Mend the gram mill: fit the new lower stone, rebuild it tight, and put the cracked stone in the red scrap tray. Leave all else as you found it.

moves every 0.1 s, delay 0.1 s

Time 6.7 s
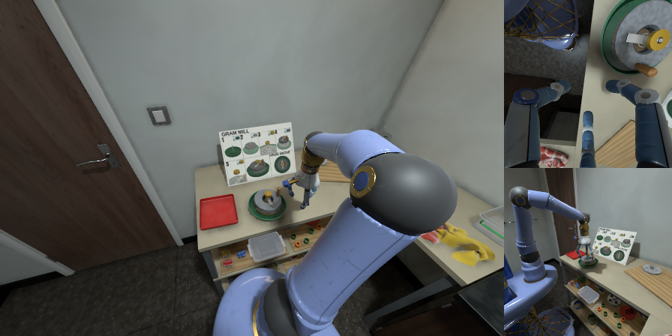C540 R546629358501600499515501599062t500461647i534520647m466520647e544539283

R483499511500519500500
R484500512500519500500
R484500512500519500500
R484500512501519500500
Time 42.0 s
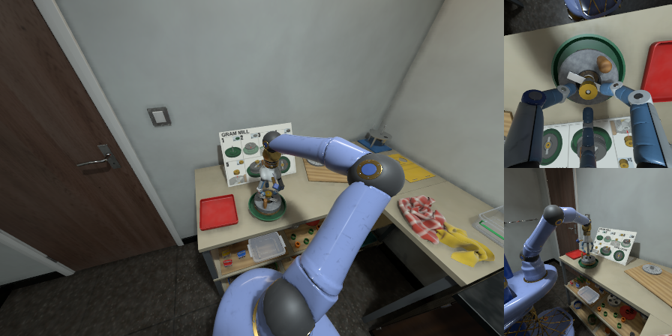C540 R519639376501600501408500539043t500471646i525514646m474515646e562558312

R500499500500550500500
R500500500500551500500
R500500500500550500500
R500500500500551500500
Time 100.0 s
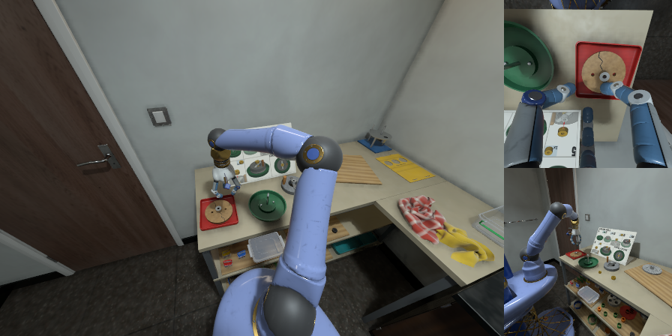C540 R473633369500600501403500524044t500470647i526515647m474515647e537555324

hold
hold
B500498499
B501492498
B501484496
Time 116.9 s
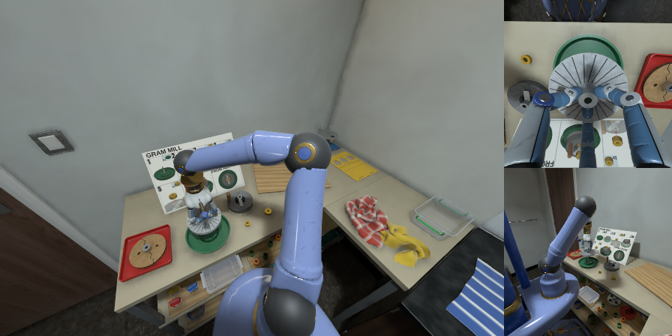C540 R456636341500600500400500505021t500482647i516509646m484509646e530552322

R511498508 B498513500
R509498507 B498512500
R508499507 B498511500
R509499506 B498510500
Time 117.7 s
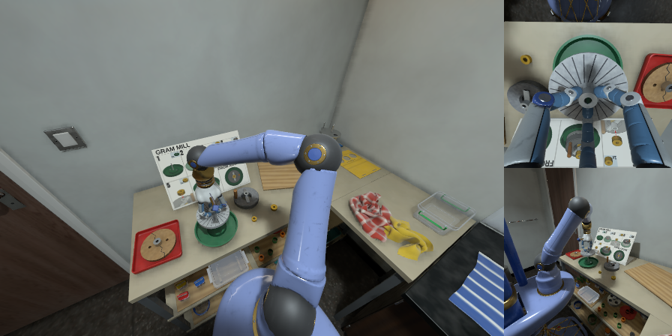C540 R462636347500600500400500505021t500482647i516509646m484509646e534552321

R503498503 B499504500
R503498502 B499504500
hold
R501499500
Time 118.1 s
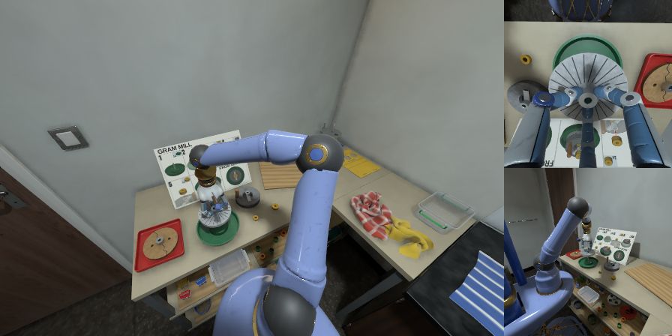C540 R464636348500600500400500505021t500482647i516509646m484509646e536553321

Rt501522488i476482482m521486486
hold
R500498500
hold
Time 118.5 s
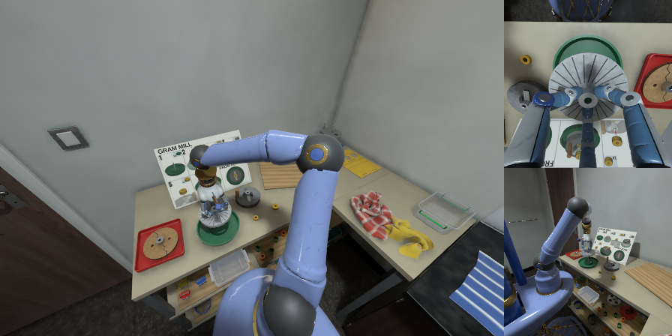C540 R464636348500600500400500505021t500482647i516509646m484509646e536553321

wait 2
R500500500
R500501501
R501503501
R501503500
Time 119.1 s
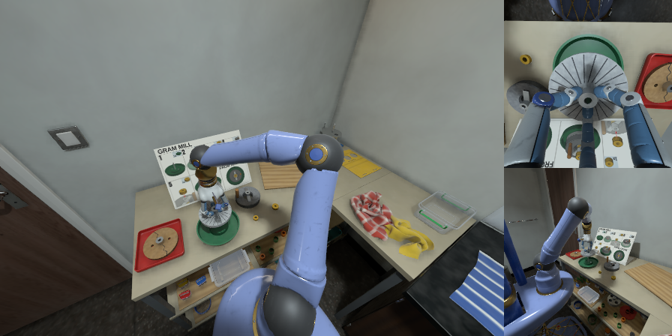C540 R464636348501600500400501505021t500482647i516509646m484509646e536553321

R500503499
R500503500
R500503500
R500503500
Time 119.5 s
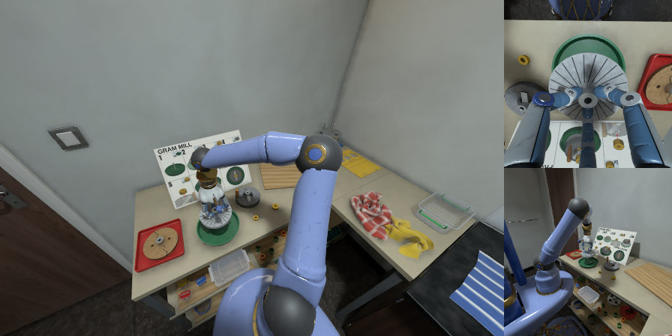C540 R464639348501600500400501505021t500482647i516509646m484509646e535553322

R500503500
R500503500
R500503499
R500503499
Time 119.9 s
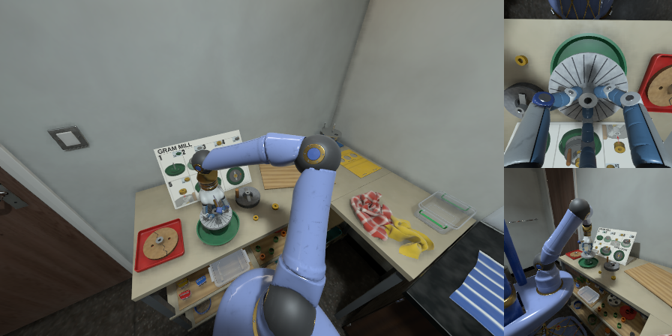C540 R464641348501600500400501505021t500482647i516509646m484509646e535554323

R500503500
R500503500
R501503500
R501503500
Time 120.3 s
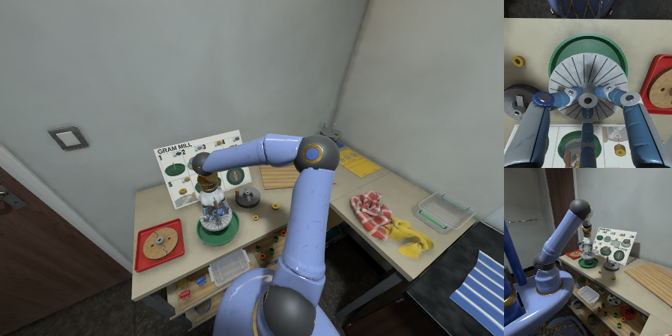C540 R464643348500600500400500505021t500482647i516509646m484509646e535554323

R500502500
R500500500
hold
hold
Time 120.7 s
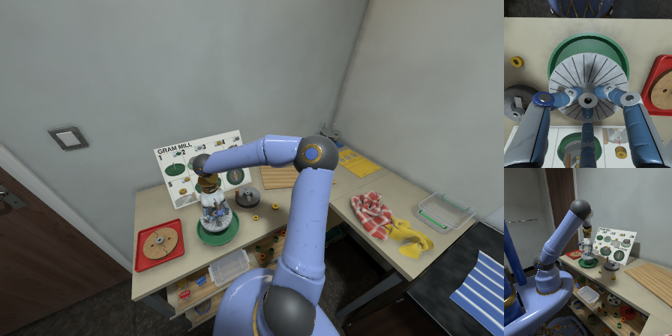C540 R464644348501600500400501505021t500482647i516509646m484509646e535555324

R500501500
R500505500
R500507499
R500508500
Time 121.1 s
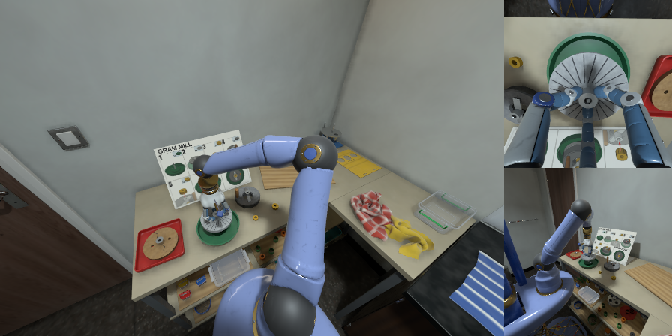C540 R464646348501600500400501505021t500482647i516509646m484509646e535555325

R500508500
R500507500
R500507500
R500507500t501522487i476481482m520486487
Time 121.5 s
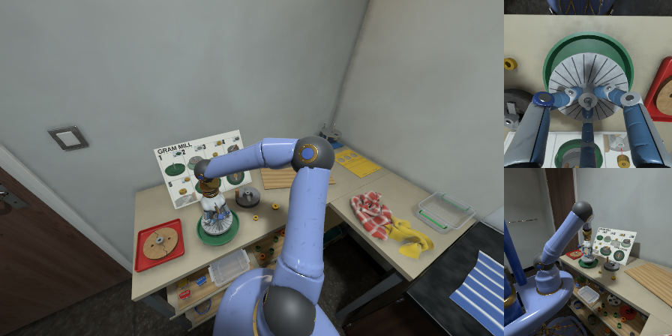C540 R464650348501600500400501505021t500482647i516509646m484509646e534557326

R500507500t501522487
R500505500t501522487
R500504500t501523488
R501502500
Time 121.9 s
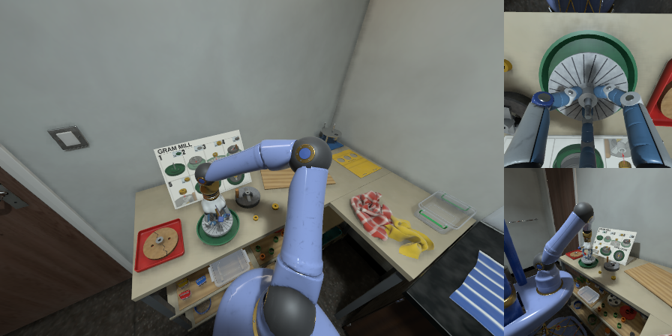C540 R464653348501600500400501505021t500482646i516509646m484508646e533558327

R501500500
hold
hold
R500500500t501523488
R501501500t501523488
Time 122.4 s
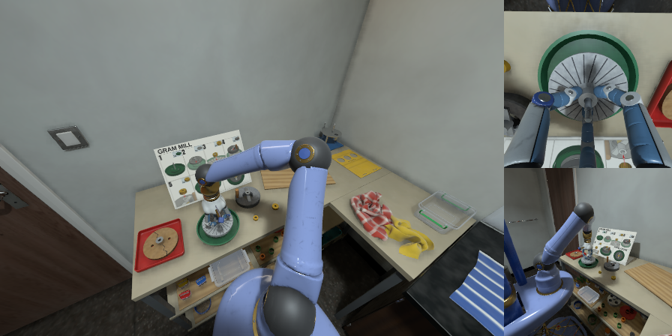C540 R464654348500600500400500505021t500482646i516509646m484508646e533558328

R501501500t501523487
R500501500t501523487i476482482
R500502500t501523487
R500502500t501523488i475482482m520487487
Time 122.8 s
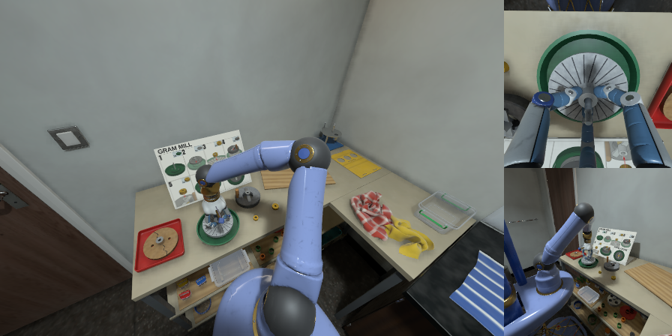C540 R464655348501600500400501505021t500482646i516509646m484508646e533558328

R500501500t501522488
R500501500t501522488
R500501500t501523487
R500501500t501523488
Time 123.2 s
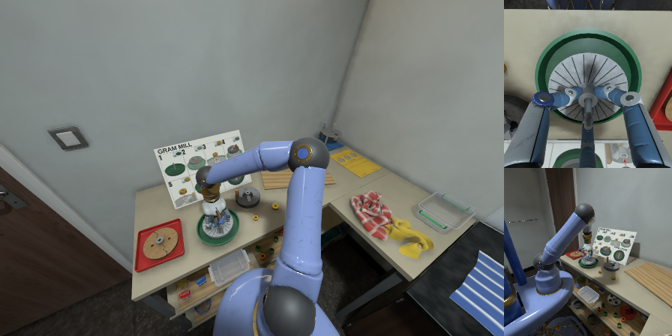C540 R464656348501600500400501505021t500482646i516509646m484509646e533559329

R500501500t501523488
R500501500t501523488
R500501500t501523488
Rt501522487
